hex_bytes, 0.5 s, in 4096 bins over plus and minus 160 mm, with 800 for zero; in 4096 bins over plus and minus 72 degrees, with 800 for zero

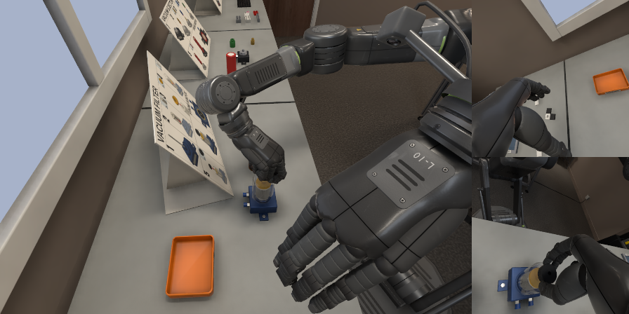R 55 475 376, 0 100 0, 87 0 -49, 26, tips 15 26 124, 24 67 125, 6 67 125, -10 41 62, -21 39 56. L 95 257 111, 0 100 0, 91 0 42, 96, tips 15 12 123, 21 -106 124, 4 -106 125, -13 -107 122, -28 -104 102. Camera 1457, -2 74 67, 100 3 0

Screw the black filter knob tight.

80980C80B80A805C81E5D8108677CC8007D47EB7F77E17EB8018067DA7FA8047E18028047FE8008007FF000800800800800800800800800800800800800800800800
